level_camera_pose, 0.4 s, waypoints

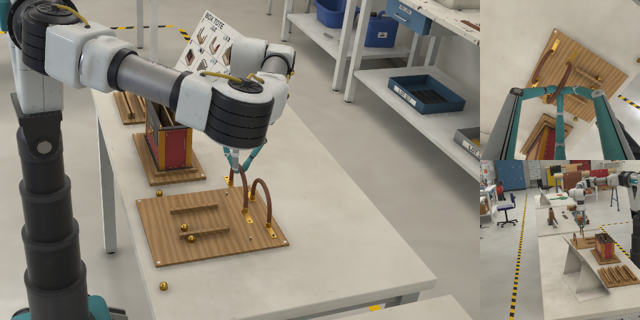R 54 763 1191, 0 100 0, -95 0 -32, 5, tips 0 -13 199, 5 4 197, -6 4 197. Base. Camera 909, 4 53 85, 100 -8 0
R513691548500600500405500468005t500500500i500500500m500500500 B500500500

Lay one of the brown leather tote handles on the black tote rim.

R500663556499600500405499467013t500527489i495483495m505484495
